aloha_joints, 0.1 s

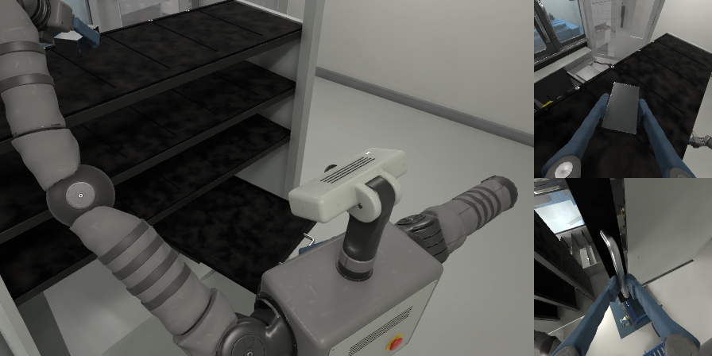R joints 49 89 -105 138 72 22 63, 337 -184 912, 57 77 -29, -31 -12 -94, 11. L joints 136 29 -82 33 -102 111 -58, 642 270 1568, 62 -52 -59, -64 -76 0, 51. Camera -303 462 1925, 62 -47 -62, -56 -83 6
[2.373, 0.501, -1.434, 0.569, -1.773, 1.943, -1.005, 0.41, 0.849, 1.553, -1.837, 2.417, 1.251, 0.392, 1.099, 0.09]

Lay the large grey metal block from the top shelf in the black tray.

[2.378, 0.504, -1.436, 0.573, -1.774, 1.950, -1.006, 0.34, 0.847, 1.552, -1.839, 2.416, 1.248, 0.394, 1.097, 0.00]
